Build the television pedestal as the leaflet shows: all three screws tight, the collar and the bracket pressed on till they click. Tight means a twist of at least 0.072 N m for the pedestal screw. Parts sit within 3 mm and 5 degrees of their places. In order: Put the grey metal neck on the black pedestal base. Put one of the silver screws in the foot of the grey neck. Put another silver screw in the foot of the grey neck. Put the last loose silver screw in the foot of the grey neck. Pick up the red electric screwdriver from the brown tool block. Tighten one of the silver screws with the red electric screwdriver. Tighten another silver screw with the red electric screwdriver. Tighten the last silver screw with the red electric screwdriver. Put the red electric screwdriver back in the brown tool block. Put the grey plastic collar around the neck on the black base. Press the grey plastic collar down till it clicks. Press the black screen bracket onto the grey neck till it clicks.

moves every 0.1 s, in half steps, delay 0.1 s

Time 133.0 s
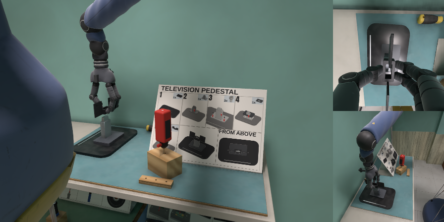C518 R431579509502600499593498464022t500478676i515522677m485522677e499450436

hold
hold
R498498498
hold
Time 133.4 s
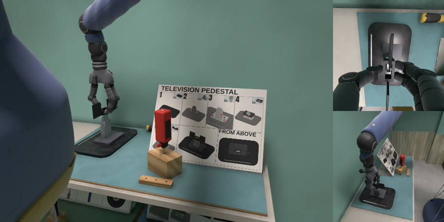C518 R431579509501600499593499464022t500478676i515522677m485522677e500450436

hold
hold
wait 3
R499502496
R499508492
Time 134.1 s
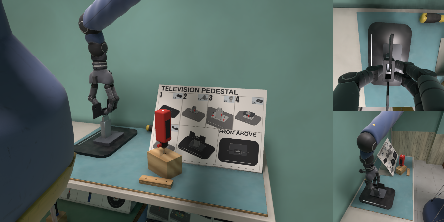C518 R431580509501600499593499464022t500478676i515522677m485522677e500450436

R499508492
R499502494
hold
hold
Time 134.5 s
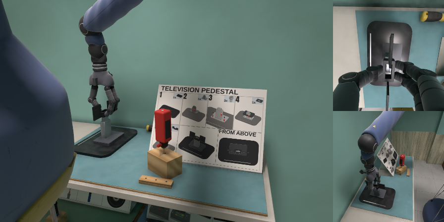C518 R432581508501600499593499464022t500478676i515522677m485522677e500451436

hold
R500500498
R500504498
R500506498
R498504498
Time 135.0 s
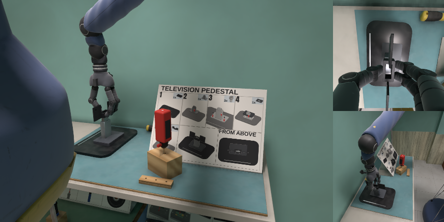C518 R432582508501600499593499464022t500478676i515522677m485522677e500452436

R498504498
R497504496502500498500
hold
R498498498
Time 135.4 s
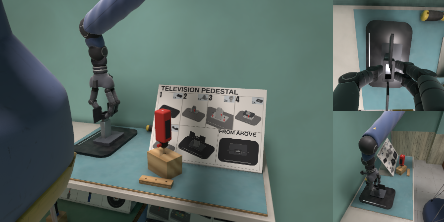C518 R432584508502600500593498464022t500478676i515522677m485522677e500452436

hold
R500498498
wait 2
R496508499498500500500
R494518499
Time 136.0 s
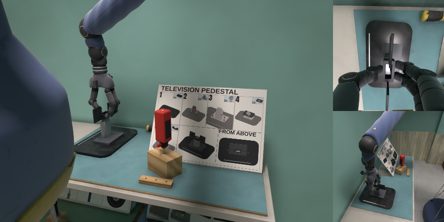C518 R432584508502600500593498464022t500477676i515522677m485522677e499453436

R496518499498498500500
R498510498
R497508496
R497510496
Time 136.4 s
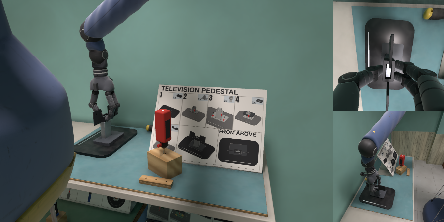C518 R432587508502600499593498464022t500478676i515522677m485522677e498455437

hold
hold
R497506496
R499500496
R497498496
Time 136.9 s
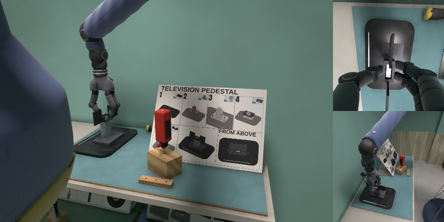C518 R432587508502600499593498464022t500478676i515522677m485522677e498455437

hold
R497496496
hold
R496496499
hold
